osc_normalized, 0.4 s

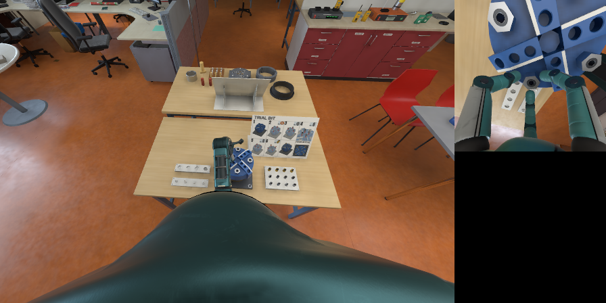R 527 -34 199, 0 0 -100, -96 27 0, 39, tips 0 -28 152, 24 14 152, -24 14 152. Camera 98 -7 961, 53 -5 -85, -9 -100 0

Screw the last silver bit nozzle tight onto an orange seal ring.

[0.003, 0.007, -0.014, 0.002, 0.001, 0.027, 0.48, 0.000, 0.000, 0.000, 0.000, 0.000, 0.000, 0.000, 0.000, 0.000]
